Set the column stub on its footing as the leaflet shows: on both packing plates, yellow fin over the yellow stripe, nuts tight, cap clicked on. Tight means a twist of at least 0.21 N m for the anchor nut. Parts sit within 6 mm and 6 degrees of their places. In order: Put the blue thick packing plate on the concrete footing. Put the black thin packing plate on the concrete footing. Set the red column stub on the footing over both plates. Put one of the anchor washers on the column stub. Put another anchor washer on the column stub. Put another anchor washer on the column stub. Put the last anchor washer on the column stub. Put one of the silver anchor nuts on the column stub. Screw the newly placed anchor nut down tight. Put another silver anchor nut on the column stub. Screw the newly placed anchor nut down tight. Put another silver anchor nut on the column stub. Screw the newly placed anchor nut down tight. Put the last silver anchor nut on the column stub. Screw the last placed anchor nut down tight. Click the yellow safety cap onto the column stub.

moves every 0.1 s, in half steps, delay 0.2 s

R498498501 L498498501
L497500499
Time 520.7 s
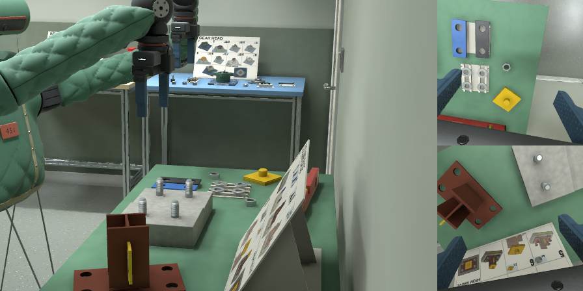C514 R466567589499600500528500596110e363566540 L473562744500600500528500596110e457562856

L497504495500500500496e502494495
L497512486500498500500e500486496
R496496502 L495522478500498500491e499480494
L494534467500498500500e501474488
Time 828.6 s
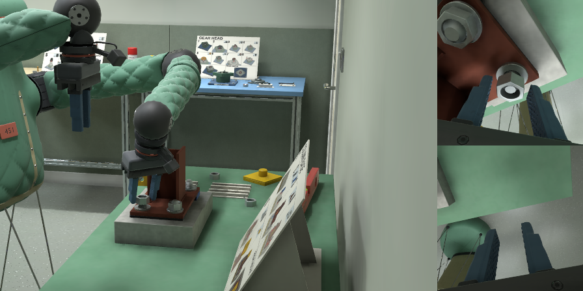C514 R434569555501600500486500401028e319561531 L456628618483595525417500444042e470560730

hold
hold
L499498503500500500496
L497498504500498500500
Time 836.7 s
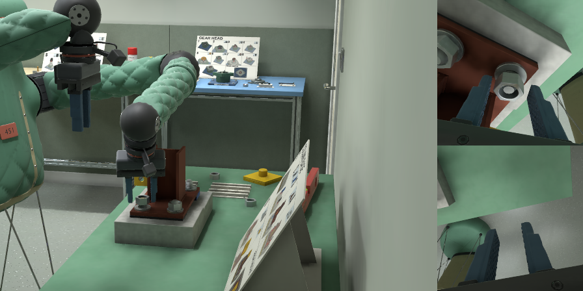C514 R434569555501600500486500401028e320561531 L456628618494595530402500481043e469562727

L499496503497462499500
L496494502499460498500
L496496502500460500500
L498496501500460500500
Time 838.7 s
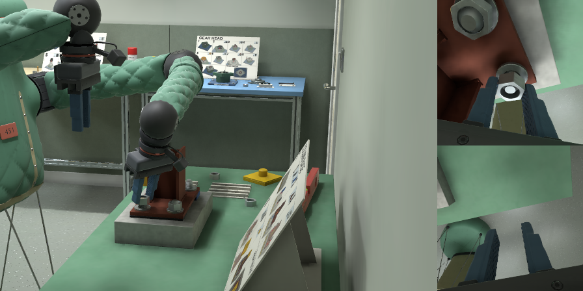C514 R434569555501600500486500401028e319561531 L456628618478595521430500429030e471561732

hold
hold
L499498503499518498500
L499498503499534498500
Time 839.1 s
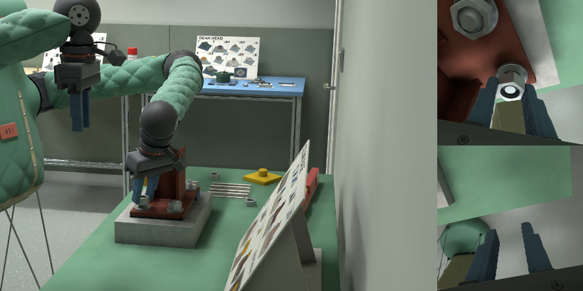C514 R434569555501600500486500401028e319561531 L456628618478595521430500429029e471561732

L496498502500538500500
L496498502500540500500
L496496502500542500500
L496496502500540500500
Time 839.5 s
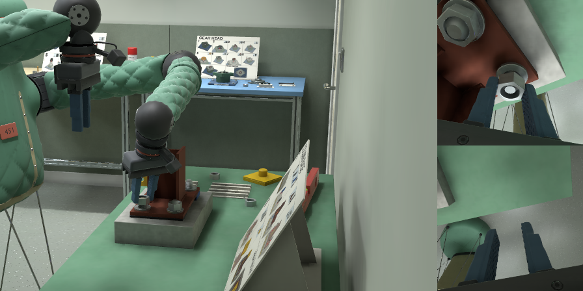C514 R434569555501600500486500401028e319561531 L456628617484595526415500447029e471561730

L496496502500540500500
L496496502500540500500
L496498502500540500500
L496498502500540500500
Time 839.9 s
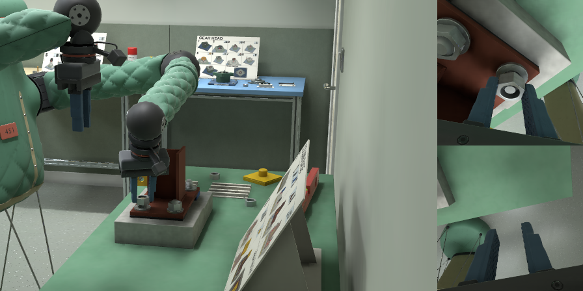C514 R434569555501600500486500401028e320561531 L456628617492595529403500474029e469561728

L496498502500540500500
L496498502500540500500
L496498502500540500500
L496498502500542500500
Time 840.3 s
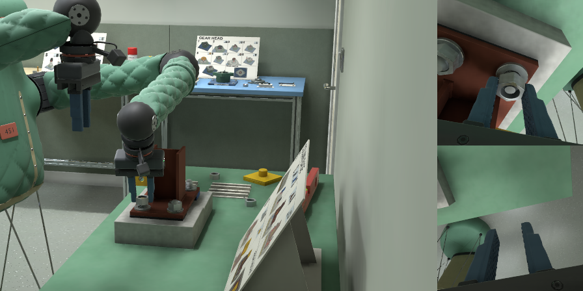C514 R434569555501600500486500401028e319561531 L456628617502595530400501503029e469561726

L496498502500542500500
L495498503500540500500
L495498503500540500500
L495498503500540500500
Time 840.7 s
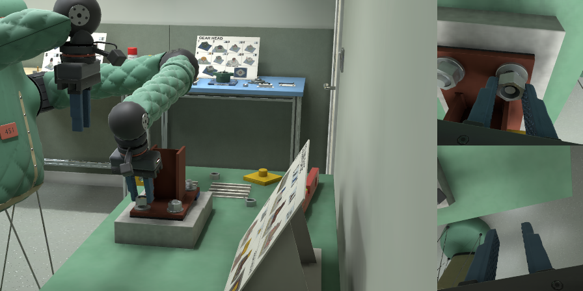C514 R434569555501600500486500401028e319561531 L456628617511595528406501533029e469560726

L495498503500540500500
L495500503501540502500
L495498503501540502500
L495498503500540500500
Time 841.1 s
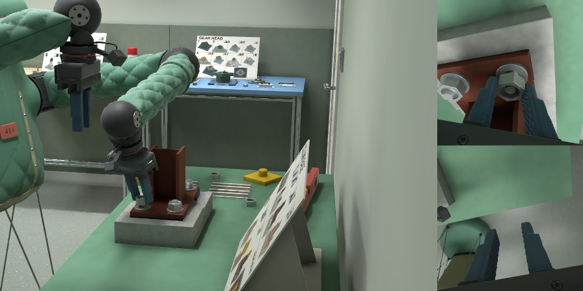C514 R434569555501600500486500401028e319561531 L457628617519595524420501560029e469559728

L495498503502540499500
L495498503503540501500
L495498503501540502500
L495498503501540502500
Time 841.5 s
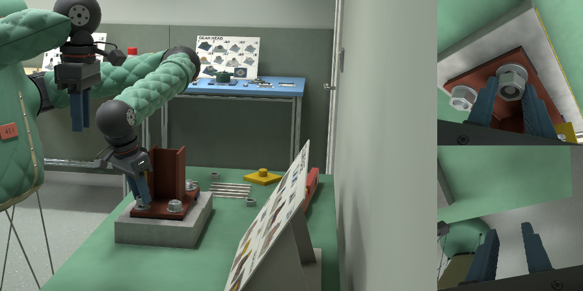C514 R434569555501600500486500401028e319561531 L456628617526595518441501581029e470558730

L495498503501540502500
L495498503501538502500e503504505
L496498505501524502500
hold
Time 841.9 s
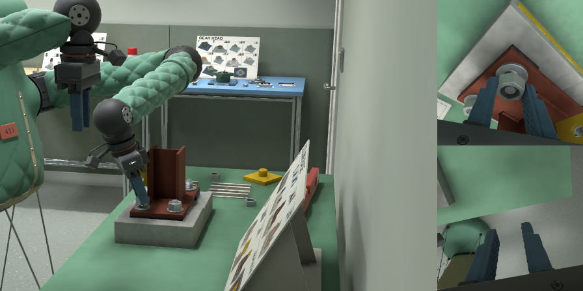C514 R434569555501600500486500401028e319561531 L456628616530595510467501594029e471558733

hold
hold
L499496503500500500500
hold
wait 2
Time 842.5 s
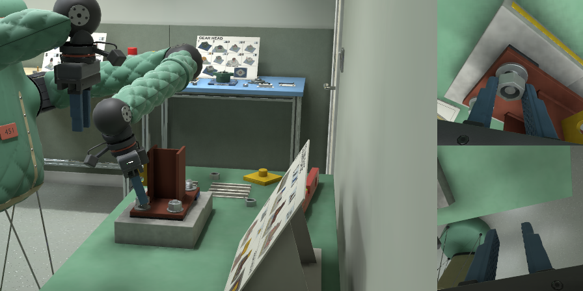C514 R434569555501600500486500401028e319561531 L456628616530595508473501596029e471557735

L499496503500500500514
hold
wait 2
L497498504
L496498505500488500500
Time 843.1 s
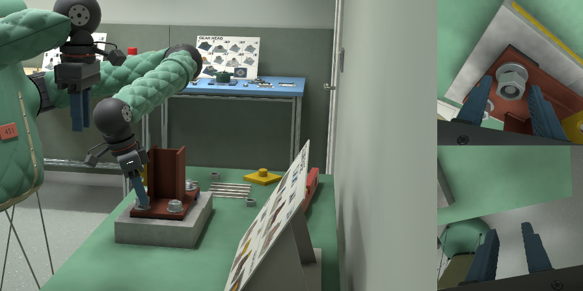C514 R434569555501600500486500401028e320561531 L457628616530595508473501596043e471557735

L496498505501472502500
L496498502501462502500
L498496501500458500500
L497496504499460498500
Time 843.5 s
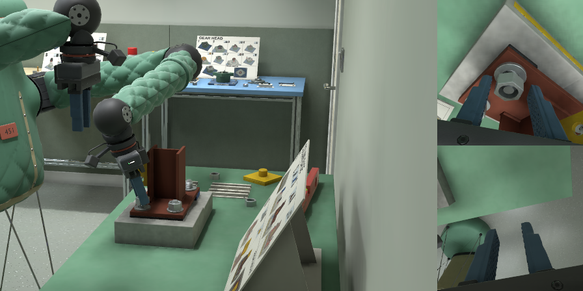C514 R434569555501600500486500401028e320561531 L456628617529595511464500593043e471557733

L497496504500460500500
L497496504500460500500
L498498501500460500500
L499498503500460500500
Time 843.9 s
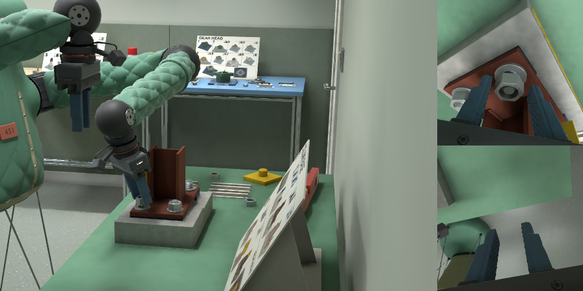C514 R434569555501600500486500401028e320561531 L456628617524595519438500578043e470558730

L497498504498460501500
L497496504499462498500
L497496504500462500500
L499496503500460500500
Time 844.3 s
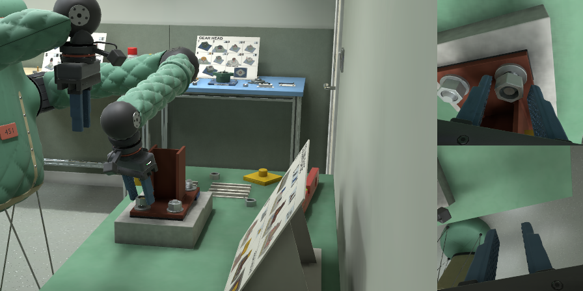C514 R434569555501600500486500401028e320561531 L456628617517595525417500556043e469559728

L499496503500462500500
L497496504500474500500
hold
hold
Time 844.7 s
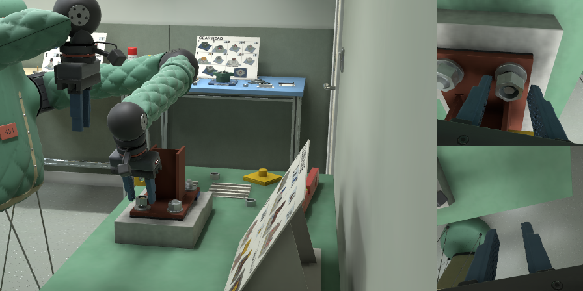C514 R434569555501600500486500401028e320561531 L456628617509595529404500530043e469560726

L499498503500498500496
hold
hold
L499496503499500498496
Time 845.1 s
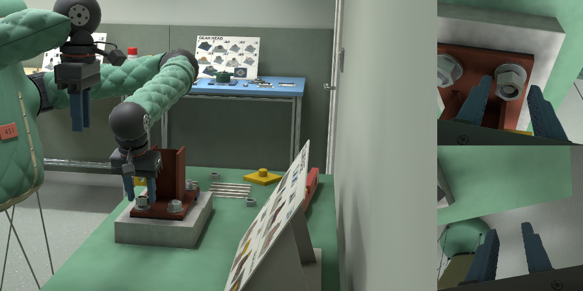C514 R434569555501600500486500401028e320561531 L456628617508595530403500525043e469560726

hold
L499496503500500500496
hold
L496498502498500501496
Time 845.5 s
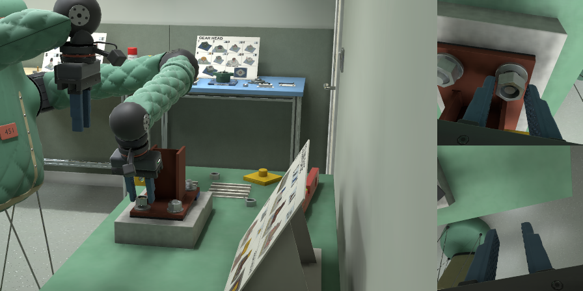C514 R434569555501600500486500401028e320561531 L456628617508595530403501525031e469560726

hold
L497498504500500500496
hold
hold
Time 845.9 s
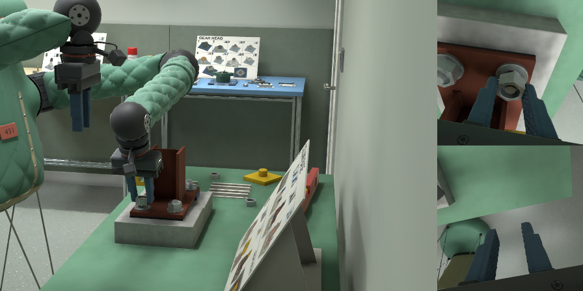C514 R434569555501600500486500401028e320561531 L456628617508595529403501524029e469560726

hold
L496498502500518500500
L496498502500534500500
L496498502500538500500
L496498502500540500500
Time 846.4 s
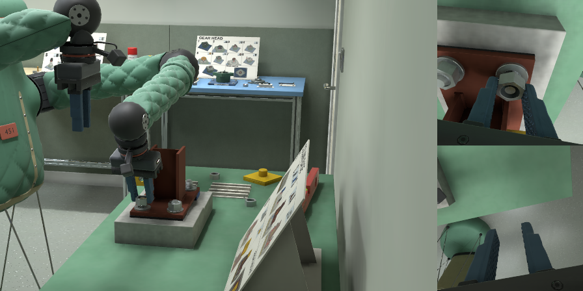C514 R434569555501600500486500401028e320561531 L457628617512595528407501536029e469560727

L496498502500542500500
L496498502500540500500
L496498502500540500500
L496498502500540500500
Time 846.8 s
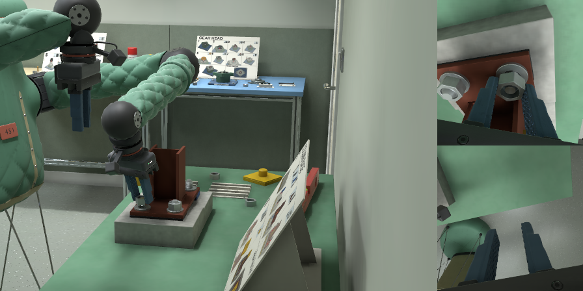C514 R434569555501600500486500401028e320561531 L457628617519595524419501559029e469559728

L497498504500540500500
L497498504500540500500
L495498503501540502500
L495498503501540502500
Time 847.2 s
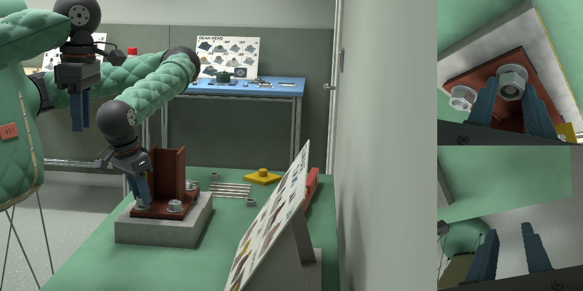C514 R434569555501600500486500401028e319561531 L457628617525595518440501580029e470558730

L495498503500540500500
L495500503500538500500
L495500503503540501500
L496500505503538501500
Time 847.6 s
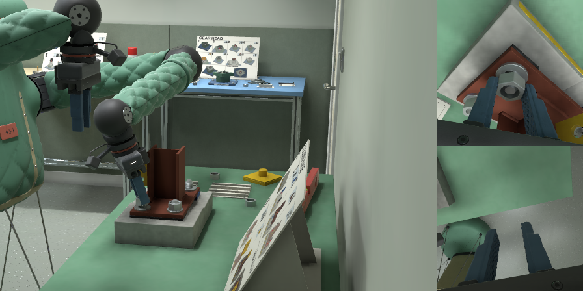C514 R434569555501600500486500401028e320561531 L457628616530595510466501594029e471558733

L496500505501524502500
hold
hold
L499496503500500500500
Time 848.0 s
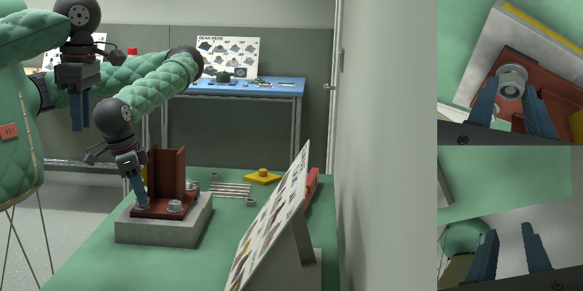C514 R434569555501600500486500401028e319561531 L456628616531595504486501599029e472558736

hold
hold
hold
L499496503500500500514
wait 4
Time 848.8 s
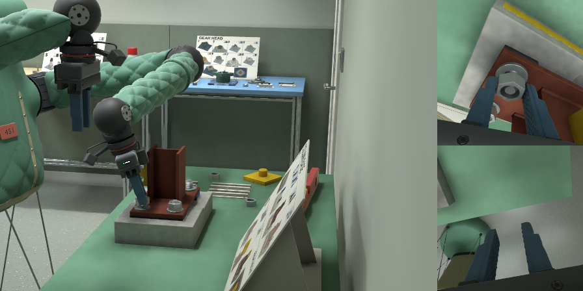C514 R434569555501600500486500401028e320561531 L456628616531595504487501599042e472558736

L497498504500488500500
L496498505500472500500
L495498503500462500500
L497496504500460500500
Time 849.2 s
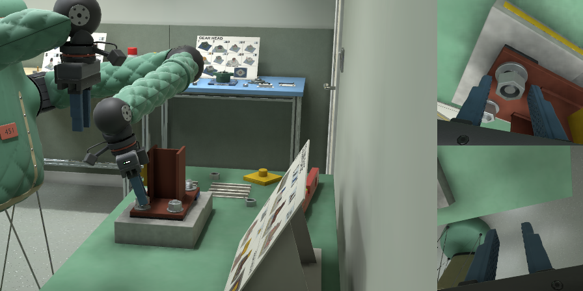C514 R434569555501600500486500401028e320561531 L456628617531595505483500599043e472558736

L497496504500460500500
L497496504500460500500
L497498504498460501500
L499498503498460501500
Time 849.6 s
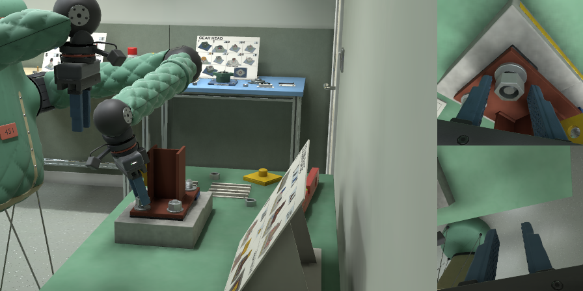C514 R434569555501600500486500401028e320561531 L456628617528595514456500590043e471558732

L499498503500460500500
L499496503500462500500
L497496504500460500500
L499498503500460500500
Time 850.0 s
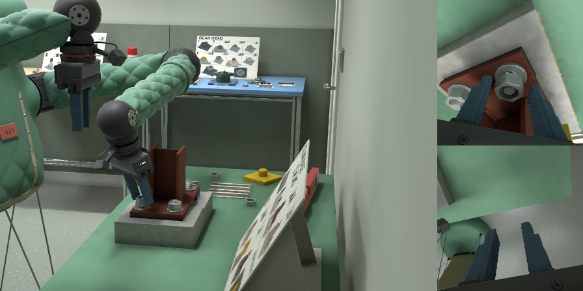C514 R434569555501600500486500401028e320561531 L456628617522595521431500572043e470559729

L499498503500462500500
L498496501500462500500
L498496501500460500500
L497498504500460500500
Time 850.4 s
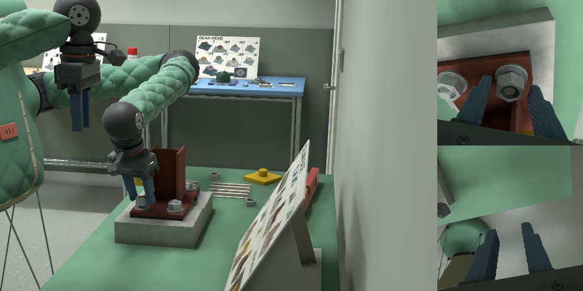C514 R434569555501600500486500401028e320561531 L456628617515595527413500549043e469561727

L497498504499460498500
L497496504499460498500
L497496504498460501500
L499498503498460501500
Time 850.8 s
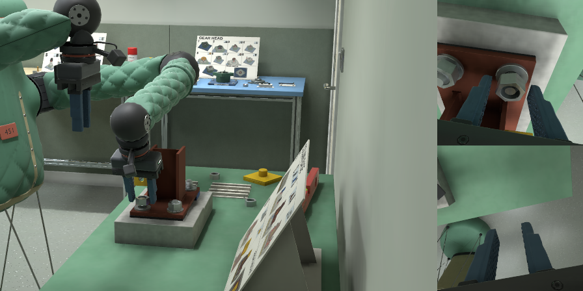C514 R434569555501600500486500401028e320561531 L456628617507595530402501521043e469562726

L499498503500462500500
L496496502500462500500
L496496502500462500500
L499496503500460500500
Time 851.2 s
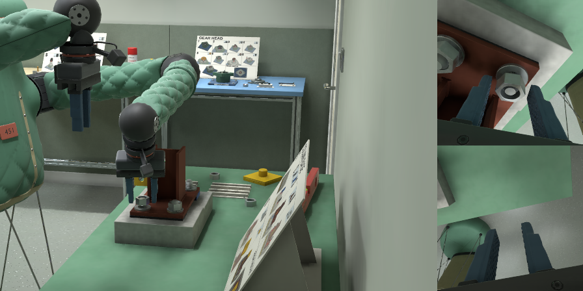C514 R434569555501600500486500401028e320561531 L456628617498595530400500491043e470563727

L500496504500460500500
L499496503498460501500
L498496501498462501500e500506496
L496496502500462500500
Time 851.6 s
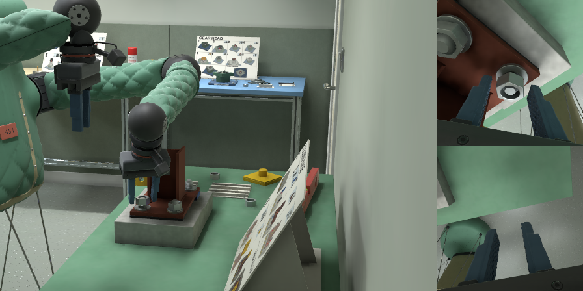C514 R434569555501600500486500401028e320561531 L456628618489595529408500462043e470564728

L497496504500474500500
hold
hold
L498496501500500500496
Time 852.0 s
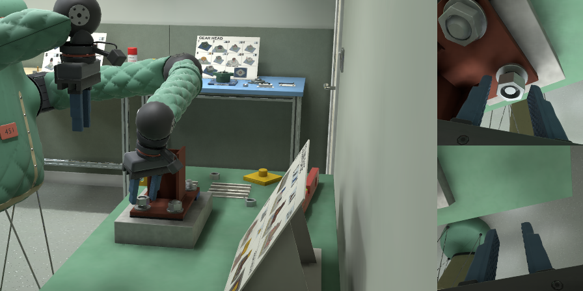C514 R434569555501600500486500401028e319561531 L456628618482595524420500440043e471563731

L496496502
hold
hold
L499498503499500498496
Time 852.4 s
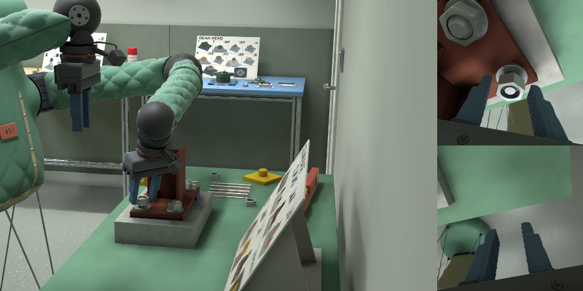C514 R434569555501600500486500401028e319561531 L456628617481595524421500439043e471564731

hold
L499496503500500500496
hold
L498498501500500500496
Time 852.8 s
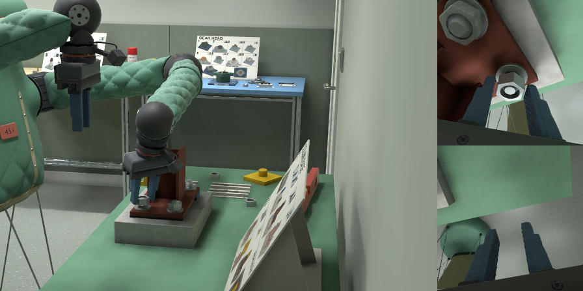C514 R434569555501600500486500401028e320561531 L456628617482595524421500439035e471563731

hold
L499498503500500500496
hold
hold
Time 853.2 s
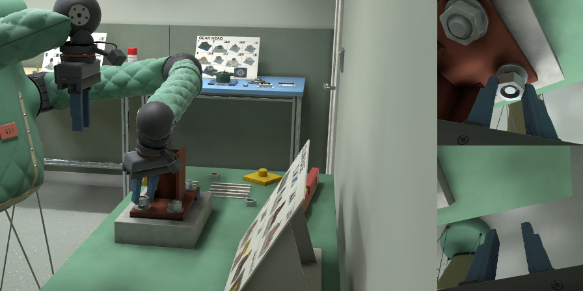C514 R434569555501600500486500401028e320561531 L456628617482595524421500439029e471563730

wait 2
L497498504500516500500
L497498504500532500500
L497498504500540500500
L497498504500540500500
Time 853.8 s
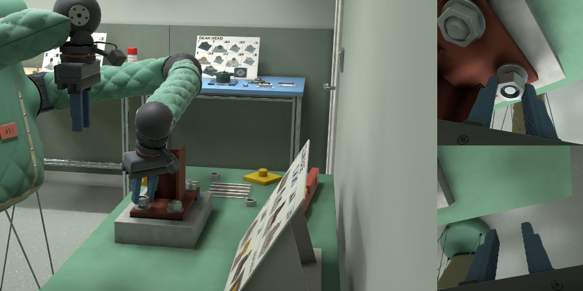C514 R434569555501600500486500401028e319561531 L456628617484595526416500445029e471563730

L497498504500540500500
L497498504500542500500
L497498504500540500500
L497498504500540500500
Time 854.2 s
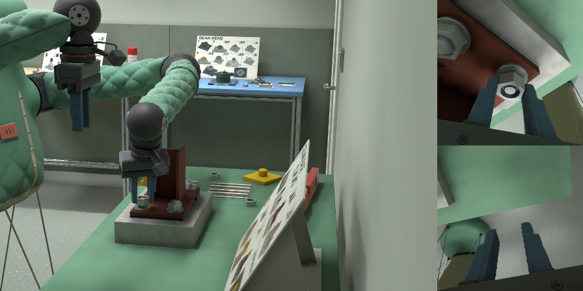C514 R434569555501600500486500401028e320561531 L456628617492595529404500473029e470563728

L497498504500540500500
L497498504500540500500
L497498504500540500500
L496498502500540500500
